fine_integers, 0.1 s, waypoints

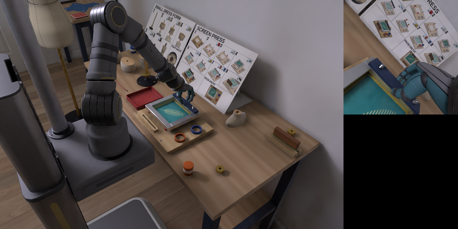R 467 128 63, -1 -1 -100, 100 2 -1, 19, tips 13 24 104, 17 55 105, 3 55 105. Base. Camera -99 -613 762, 42 64 -64, 83 -56 0
46691,12842,6338,-21993,-22401,148,1895,1299,2369,10389,1738,5516,10471,294,5533,10514,0,0,0

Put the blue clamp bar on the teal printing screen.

46723,12877,6349,-21978,-22384,110,448,1391,3851,9926,1707,4561,10172,328,4919,10295,-39,29,9
